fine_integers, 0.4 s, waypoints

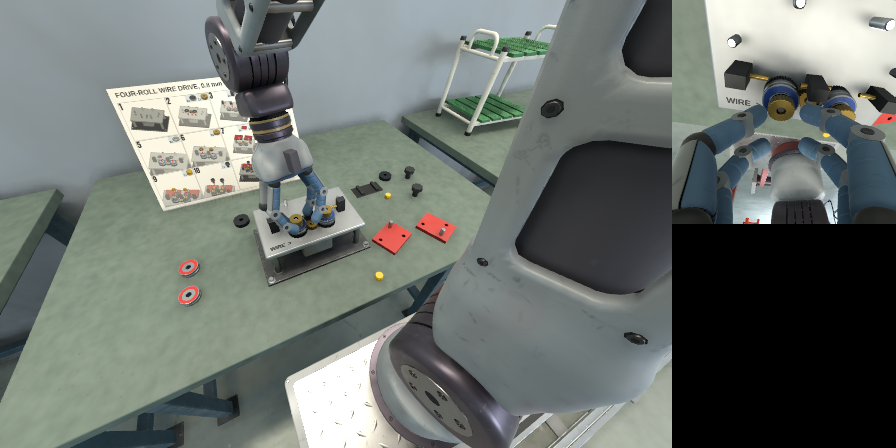R 614 100 135, -26 -6 -96, 22 -97 0, 29, tips 19 -23 146, 18 23 146, -18 22 146, -18 -22 147. Base. Head -24 48. Camera 316 158 443, 61 -27 -74, -41 -91 0
61355,10003,13495,30612,3479,-4234,2943,1866,-2270,14649,1842,2273,14641,-1842,2218,14642,-1842,-2207,14653,0,0,0,-4205,8363

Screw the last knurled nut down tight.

62274,9045,13449,24459,16694,-3379,2954,1866,-2306,14653,1842,2227,14631,-1842,2211,14661,-1842,-2208,14678,4,-9,3,-4229,8363
